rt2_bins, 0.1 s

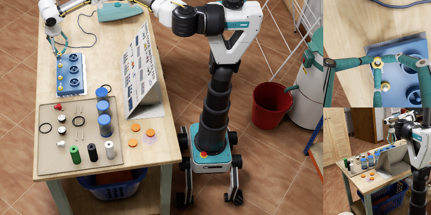R -253 -832 923, -1 0 -100, 61 79 0, 19, tips 0 -15 199, 14 8 199, -14 9 199. Base. Camera 1321 -378 2414, -62 4 -78, 5 100 1

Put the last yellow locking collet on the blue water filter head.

0 128 128 125 128 128 128 249 128 128 128 128 128 128 128 127 128 128 128 128
